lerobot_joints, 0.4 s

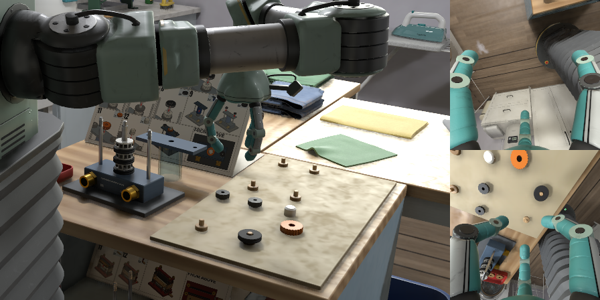R joints 110 73 -109 117 -118 106 32, 395 -391 1037, 0 1 -100, -92 38 0, 57, tips 0 -37 146, 32 18 147, -32 18 147. L joints 113 59 -84 124 -113 131 -69, 360 274 1176, 0 0 -100, 0 -100 0, 142, tips 0 82 147, 71 -41 147, -71 -41 147. Torso joints 422. Base. Camera -762 -519 1429, 94 12 -33, 15 -99 7
{"right_j1.pos": 110.5, "right_j2.pos": 73.4, "right_j3.pos": -109.4, "right_j4.pos": 117.3, "right_j5.pos": -118.1, "right_j6.pos": 105.6, "right_j7.pos": 31.7, "right_grip.pos": 40, "right_thumb_x.pos": 0.0, "right_thumb_y.pos": -36.6, "right_thumb_z.pos": 146.5, "right_index_x.pos": 31.7, "right_index_y.pos": 18.4, "right_index_z.pos": 146.8, "right_middle_x.pos": -31.9, "right_middle_y.pos": 18.0, "right_middle_z.pos": 146.5, "left_j1.pos": 112.8, "left_j2.pos": 59.0, "left_j3.pos": -83.5, "left_j4.pos": 124.4, "left_j5.pos": -112.9, "left_j6.pos": 131.3, "left_j7.pos": -68.6, "left_grip.pos": 100, "left_thumb_x.pos": 0.0, "left_thumb_y.pos": 82.0, "left_thumb_z.pos": 146.6, "left_index_x.pos": 71.1, "left_index_y.pos": -41.0, "left_index_z.pos": 146.5, "left_middle_x.pos": -71.1, "left_middle_y.pos": -41.0, "left_middle_z.pos": 146.5, "t1.pos": 422.5, "forward.pos": 0.0, "left.pos": 0.0, "turn_left.pos": 0.0}

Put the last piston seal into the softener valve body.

{"right_j1.pos": 102.5, "right_j2.pos": 81.0, "right_j3.pos": -112.2, "right_j4.pos": 120.4, "right_j5.pos": -122.5, "right_j6.pos": 96.2, "right_j7.pos": 32.6, "right_grip.pos": 40, "right_thumb_x.pos": 0.0, "right_thumb_y.pos": -36.5, "right_thumb_z.pos": 146.5, "right_index_x.pos": 31.6, "right_index_y.pos": 18.5, "right_index_z.pos": 146.8, "right_middle_x.pos": -32.1, "right_middle_y.pos": 18.1, "right_middle_z.pos": 146.5, "left_j1.pos": 112.8, "left_j2.pos": 59.0, "left_j3.pos": -83.5, "left_j4.pos": 124.4, "left_j5.pos": -112.9, "left_j6.pos": 131.3, "left_j7.pos": -68.6, "left_grip.pos": 100, "left_thumb_x.pos": 0.0, "left_thumb_y.pos": 82.0, "left_thumb_z.pos": 146.6, "left_index_x.pos": 71.1, "left_index_y.pos": -41.1, "left_index_z.pos": 146.5, "left_middle_x.pos": -71.1, "left_middle_y.pos": -41.0, "left_middle_z.pos": 146.5, "t1.pos": 422.5, "forward.pos": 0.1, "left.pos": 0.2, "turn_left.pos": 0.0}
